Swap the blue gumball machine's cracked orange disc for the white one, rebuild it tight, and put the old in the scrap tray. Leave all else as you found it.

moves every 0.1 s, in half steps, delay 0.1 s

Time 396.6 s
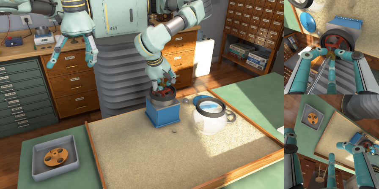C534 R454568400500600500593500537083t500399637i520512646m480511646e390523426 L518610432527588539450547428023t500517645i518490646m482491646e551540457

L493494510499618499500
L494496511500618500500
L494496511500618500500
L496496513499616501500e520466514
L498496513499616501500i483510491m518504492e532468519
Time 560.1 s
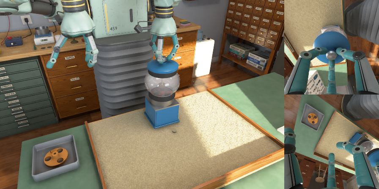C534 R454568400500600500593500537083t500398636i520512646m480511646e390523426 L518581432500600500427500568030t500523646i519489646m479489646e572513477

L501498504500362500500t500501500i502499500m500499500
L501498504500360500500t500501500
L500498503500362500500t500501500i502499500m500499500
L500498503500362500500t500501500
L500498503500362500500
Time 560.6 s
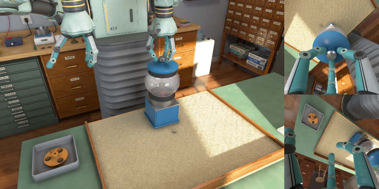C534 R454568400500600500593500537083t500398636i520512646m480511646e390523426 L517581432500600500401500483034t500525646i521488646m478488646e572514476

L501498504500360500500
L501498504500360500500
L501498501500360500500
L501498501500362500500
L500498503500368500500
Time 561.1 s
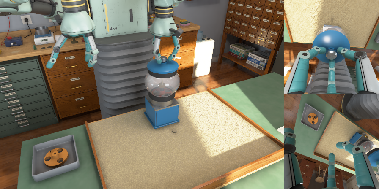C534 R454568400500600500593500537083t500398636i520512646m480511646e390523426 L517581432500600500454500411035t500526646i522487646m478488646e573516476

L500498503500402500500
L500496503500442500500
hold
hold
hold
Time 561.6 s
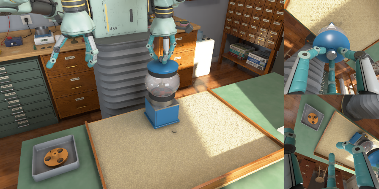C534 R454568400500600500593500537083t500398636i520512646m480511646e390523426 L517581432500600500513500401035t500526646i522487646m478488646e573518475

hold
Lt500496500i497502500m503502500
L500498503500502500500t500488500i490506500m510505500
L500498503500504500500m510505500
Li493504500m507504500
L501500504500504500500t500496497i494504496m505503496
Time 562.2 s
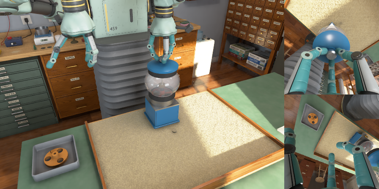C534 R454568400500600500593500537083t500398636i520512646m480511646e390523426 L517580432500600500513500401025t500520648i518489648m483490647e573518475

L501500504500508500500t500491494i487508491m512507492
L501500504500534500500t500487492i482511488m517510489
L501498504500566500500i484510490m516508491
L501496504500590500500
L501496504500604500500t500490495i488509493m514505493
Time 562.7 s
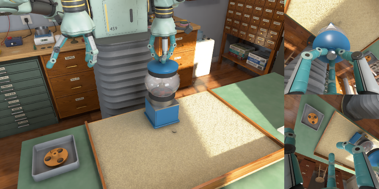C534 R454568400500600500593500537083t500398636i520512646m480511646e390523426 L517581432500600500499500400023t500519646i517490646m483492646e573517475

L501496504500608500500t500492496i490508494m512503494
L501496504500610500500
L500496503499610501500
L500496503499610501500i490508495m512503495
L500496503499608501500
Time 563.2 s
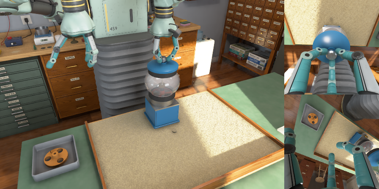C534 R454568400500600500593500537083t500398636i520512646m480511646e390523426 L517581432500600500434500424023t500520646i517490646m482491646e573516476

L500496503500604500500
L500496503500576500500t500491496i490510494m513503494
L500496503500546500500t500489495i488511492m515504493
Lt500488495i487513491m517504492
Li486513491m518505492
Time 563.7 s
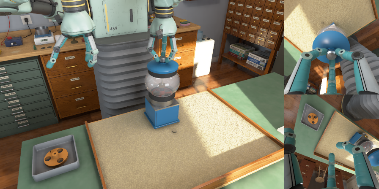C534 R454568400500600500593500537083t500398636i520512646m480511646e390523426 L517581432500600500403500475023t500519646i517489646m482492646e572515476

Lm518504491
Li486514491
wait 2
Li487514491m519503492
L500494503
hold
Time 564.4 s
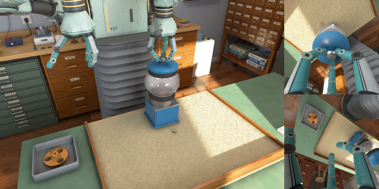C534 R454568400500600500593500537083t500398636i520512646m480511646e390523426 L517581432500600500403500477023t500519646i517489646m482492646e572515476

hold
L500494500499536499500
L500494500499566499500
L500494500500566500500i487515491m519502491
L500494500500544500500
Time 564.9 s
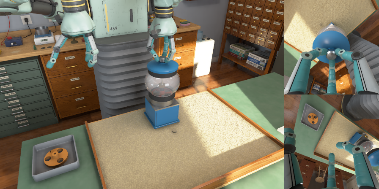C534 R454568400500600500593500537083t500398636i520512646m480511646e390523426 L518581432500600500400500495023t500519646i517489646m482492646e572514476

hold
hold
L500494500499504501500
hold
Li488516491m520501491
